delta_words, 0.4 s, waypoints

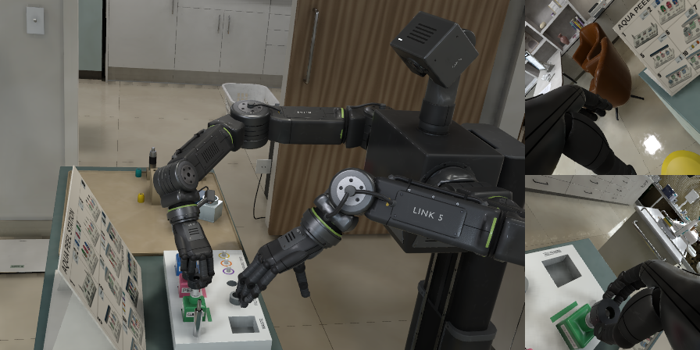R -53 707 1106, 0 100 0, 53 0 -85, 26, tips 12 19 104, 20 57 105, 5 58 105, -9 36 47, -19 35 43. L 78 547 835, 0 100 0, 98 0 22, 81, tips 13 10 103, 18 -89 104, 3 -90 105, -11 -90 102, -24 -88 86. Base. Camera 836, 4 39 92, 99 -11 0

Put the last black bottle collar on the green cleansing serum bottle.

R down 8 away 1 tipaway 0 close 15t500513497i499494498m500493498r500500500l500500500 L right 0 B500500500
